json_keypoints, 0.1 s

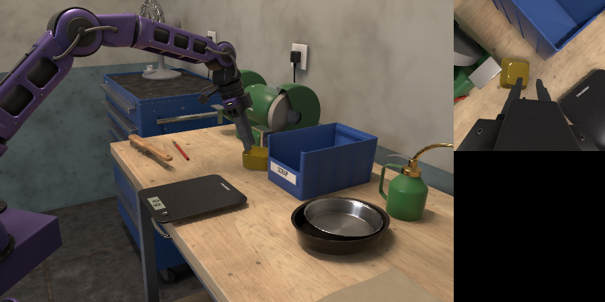R 457 504 82, 32 6 -94, -3 -100 -7, 29. Camera 694 -479 444, -27 89 -36, 96 29 0
{"arm": {"points": [418.7, 496.7, 195.9, 458.0, 528.4, 84.3, 456.7, 479.3, 80.7]}}

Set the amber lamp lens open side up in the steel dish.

{"arm": {"points": [419.7, 497.0, 195.0, 459.1, 528.6, 83.4, 457.7, 479.5, 79.9]}}
